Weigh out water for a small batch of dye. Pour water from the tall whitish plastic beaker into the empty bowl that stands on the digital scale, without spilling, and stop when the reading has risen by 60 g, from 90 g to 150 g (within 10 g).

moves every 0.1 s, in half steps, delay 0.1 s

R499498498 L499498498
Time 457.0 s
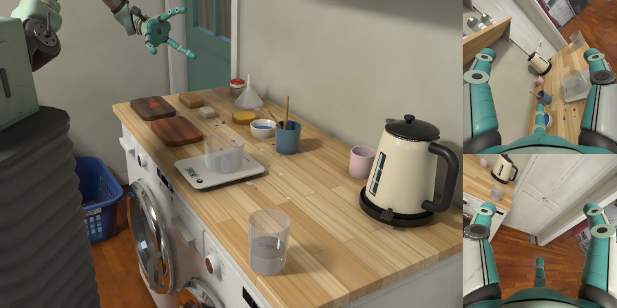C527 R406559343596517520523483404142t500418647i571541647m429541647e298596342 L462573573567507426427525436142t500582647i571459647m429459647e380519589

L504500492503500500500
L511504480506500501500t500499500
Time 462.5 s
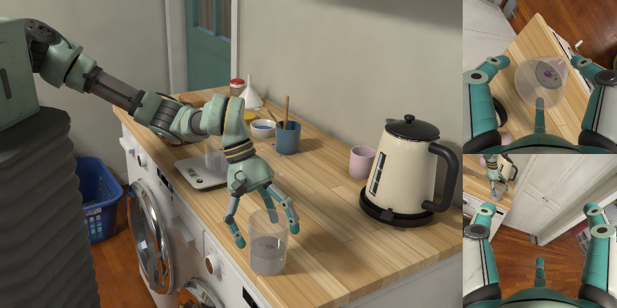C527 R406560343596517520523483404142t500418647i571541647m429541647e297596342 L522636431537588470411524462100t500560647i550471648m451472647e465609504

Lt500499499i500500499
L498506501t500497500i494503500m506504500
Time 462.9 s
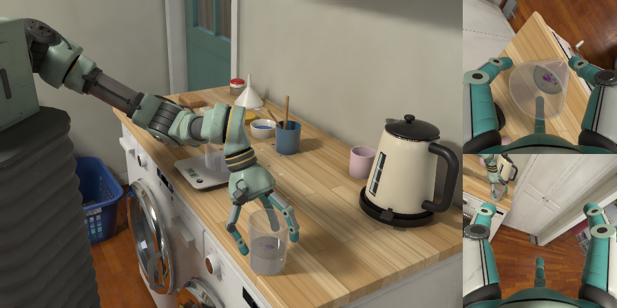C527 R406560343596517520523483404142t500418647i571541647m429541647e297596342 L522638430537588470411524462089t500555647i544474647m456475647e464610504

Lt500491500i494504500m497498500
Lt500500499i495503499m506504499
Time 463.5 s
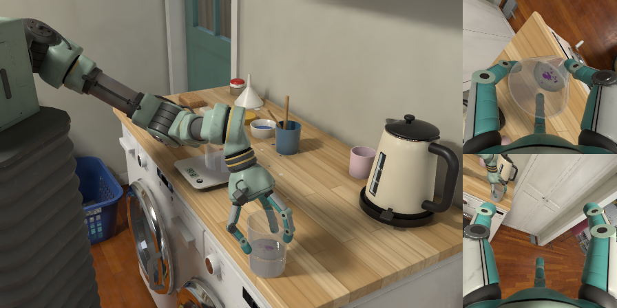C527 R406560343596517520523483404142t500418647i571541647m429541647e297596342 L522638430537588470411524462077t500551646i537481646m460477646e464610504

Lm533520488
hold
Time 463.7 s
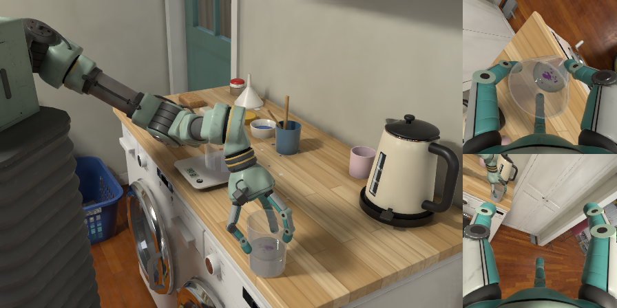C527 R406560343596517520523483404142t500418647i571541647m429541647e297596342 L522638430537588470411524462076t500551646i536481646m460477646e464610503

hold
hold
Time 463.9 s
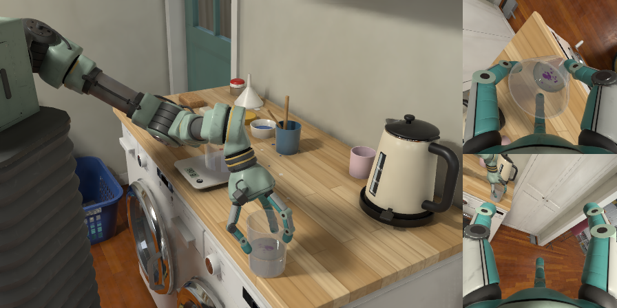C527 R406560343596517520523483404142t500418647i571541647m429541647e297596342 L522638430537588470411524462076t500551646i536481646m460477646e464610503

hold
L498494504
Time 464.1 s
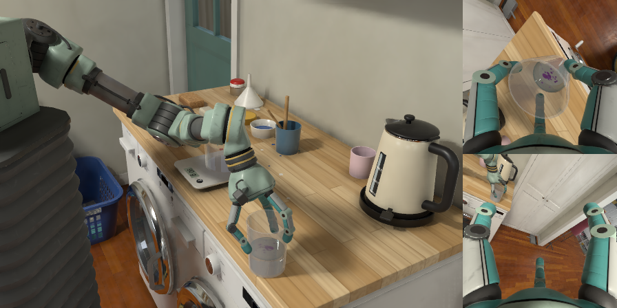C527 R406560343596517520523483404142t500418647i571541647m429541647e297596342 L522638430537588470411524462076t500551646i536481646m460477646e464610503

Li470516489m532521488
hold
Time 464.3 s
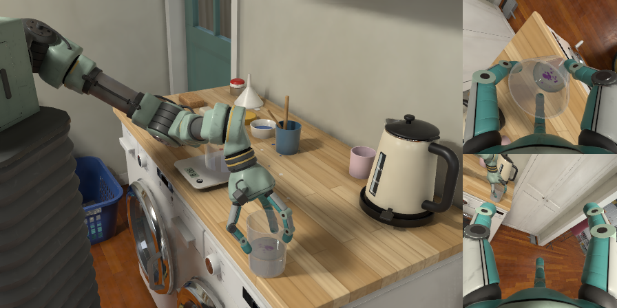C527 R406560343596517520523483404142t500418647i571541647m429541647e297596342 L522638430537588470411524462076t500551646i536481646m460477646e464610504

hold
L496484505
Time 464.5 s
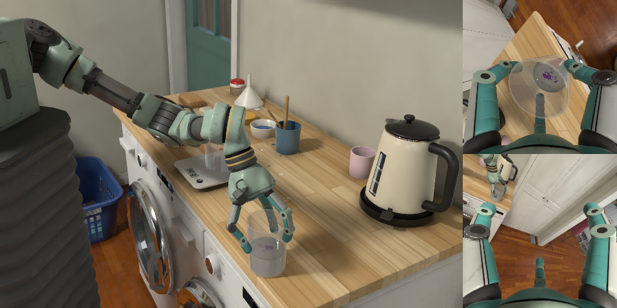C527 R406560343596517520523483404142t500418647i571541647m429541647e297596342 L522638430537588470411524462076t500551646i536481646m459477646e464610504

L496470508498498501500
L493454515495494506500i471516489m532522488
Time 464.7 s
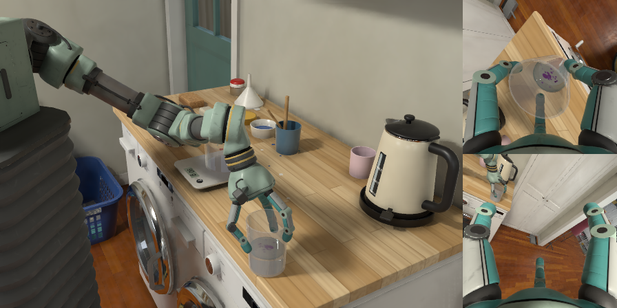C527 R406560343596517520523483404142t500418647i571541647m429541647e297596342 L522637431537588470411524462076t500551646i536481646m459477646e464609504

L491444521489490512500
L484440533484484519500
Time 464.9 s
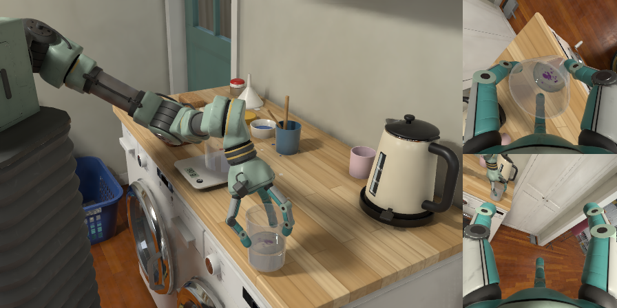C527 R406560342596517520523483404142t500418647i571541647m429541647e297596342 L522633432535588469411521459076t500551646i536481646m459478646e465608505

L480440548480478524500
L472444568475474527500
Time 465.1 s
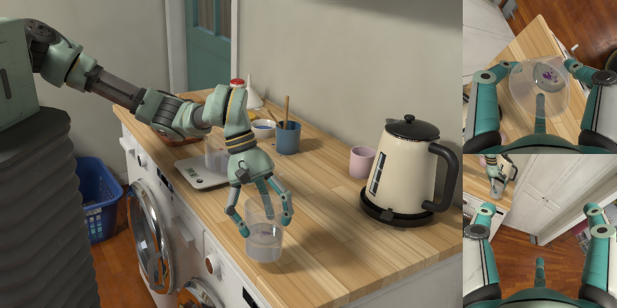C527 R406560342596517520523483404142t500418647i571541647m429541647e297596342 L521630434533588467412516455076t500551646i536481646m459478646e466607506

L468448586474474528500i472517489m532523488
L463456604475474530500
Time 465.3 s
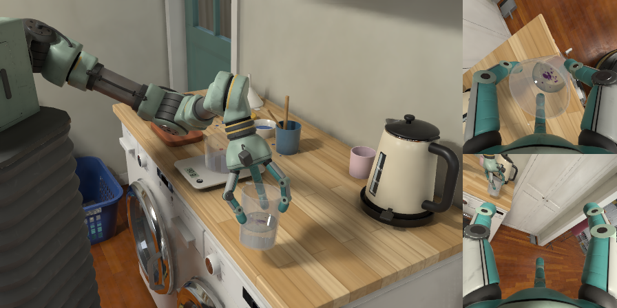C527 R406560342596517520523483404142t500418647i571541647m429541647e297596342 L519625439529588463415506448076t500551646i536481646m459478646e466606511

L459460615476476529500e485496614
L459468622478476528500
